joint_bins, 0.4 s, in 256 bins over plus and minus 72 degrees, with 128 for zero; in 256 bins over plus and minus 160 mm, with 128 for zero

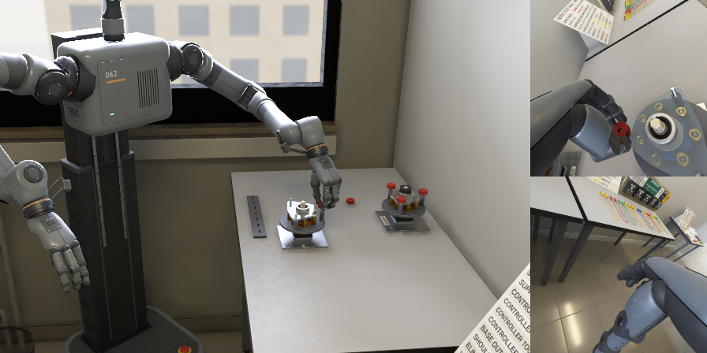R joints -10 116 -38 124 6 -14 102, 443 -405 158, 0 0 -100, 100 0 0, 96, tips 17 -13 122, 29 106 123, 6 107 125, -18 107 121. L joints 5 58 -19 108 46 -53 17, 558 340 116, 0 0 -100, -97 24 0, 19, tips 16 -27 123, 25 -63 125, 6 -63 124, -13 -41 58. Torso joints 740. Base. Camera 1541 -895 883, -64 65 -40, 71 71 1

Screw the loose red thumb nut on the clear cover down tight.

128 128 128 128 129 128 128 255 128 128 128 128 128 128 128 128 128 128 128 128 151 133 123 101 200 109 21 12 128 128 128 128 128 128 128 128 128 128 128 128 128 128 128 128
